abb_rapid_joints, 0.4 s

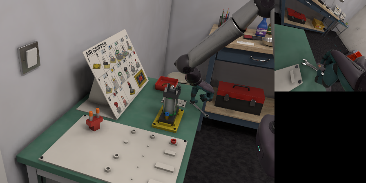R joints 26 32 16 107 -40 73 151, 385 -184 23, -1 -1 -100, -75 -66 2, 11, tips 17 28 106, 17 65 107, 7 43 74, -10 40 66, -22 39 59. Torso joints 634. Base. Camera 344 881 588, 27 -85 -46, -94 -33 6
MoveAbsJ [26.1,32.3,15.8,107.4,-39.6,72.8,150.5], vmax, fine, tool0;
g_MoveTo 11.0;
Set_thumb [17.1,28.2,106.4];
Set_index [17.5,65.4,107.5];
Set_middle [6.6,43.1,74.5];
Set_ring [-9.9,40.3,65.8];
Set_little [-21.7,38.5,59.1];
Set_torso [633.9];
Set_base [0.0,0.0,0.0];

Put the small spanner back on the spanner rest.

MoveAbsJ [25.2,37.1,15.4,106.5,-41.2,72.1,154.0], vmax, fine, tool0;
g_MoveTo 11.3;
Set_thumb [17.1,28.8,106.4];
Set_index [17.2,64.9,107.4];
Set_middle [6.6,43.2,74.6];
Set_ring [-9.9,40.6,66.3];
Set_little [-21.3,39.3,58.9];
Set_base [-0.1,0.1,0.0];
